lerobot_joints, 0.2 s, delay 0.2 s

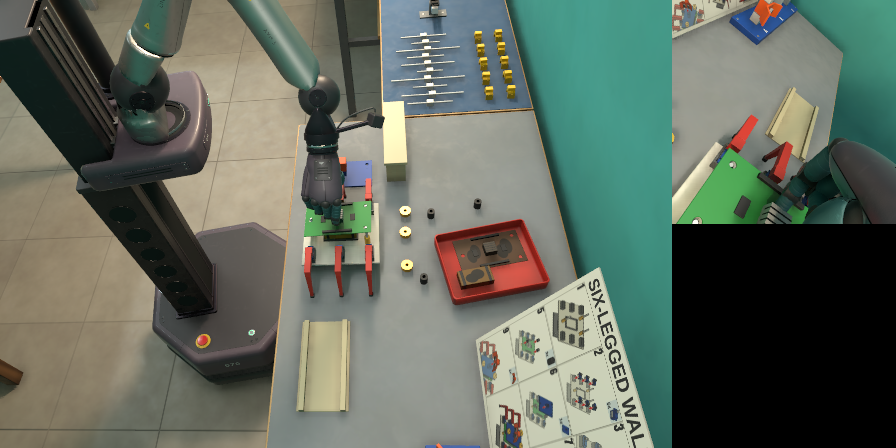R joints -9 38 -43 111 -22 32 93, 412 -283 121, -1 0 -100, -18 -98 0, 10, tips 15 28 124, 15 62 125, 7 45 63, -10 43 56, -22 41 51. Torso joints 681. Base. Camera 426 -919 972, -2 58 -81, 98 -13 -12
{"j1.pos": -9.0, "j2.pos": 37.7, "j3.pos": -42.8, "j4.pos": 110.7, "j5.pos": -21.9, "j6.pos": 31.8, "j7.pos": 92.9, "grip.pos": 10, "thumb_x.pos": 15.0, "thumb_y.pos": 28.4, "thumb_z.pos": 124.1, "index_x.pos": 15.3, "index_y.pos": 62.3, "index_z.pos": 125.3, "middle_x.pos": 6.5, "middle_y.pos": 44.7, "middle_z.pos": 62.8, "ring_x.pos": -9.9, "ring_y.pos": 42.8, "ring_z.pos": 55.8, "little_x.pos": -21.7, "little_y.pos": 41.4, "little_z.pos": 51.3, "t1.pos": 680.7, "forward.pos": 0.0, "left.pos": 0.0, "turn_left.pos": 0.0}

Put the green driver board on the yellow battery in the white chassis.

{"j1.pos": -8.7, "j2.pos": 39.2, "j3.pos": -42.5, "j4.pos": 110.9, "j5.pos": -21.5, "j6.pos": 30.5, "j7.pos": 93.6, "grip.pos": 0, "thumb_x.pos": 17.0, "thumb_y.pos": 41.4, "thumb_z.pos": 121.1, "index_x.pos": 16.6, "index_y.pos": 50.3, "index_z.pos": 121.4, "middle_x.pos": 6.5, "middle_y.pos": 44.2, "middle_z.pos": 63.0, "ring_x.pos": -10.3, "ring_y.pos": 42.3, "ring_z.pos": 55.9, "little_x.pos": -21.4, "little_y.pos": 41.4, "little_z.pos": 51.3, "t1.pos": 680.7, "forward.pos": 0.1, "left.pos": -0.1, "turn_left.pos": 0.0}
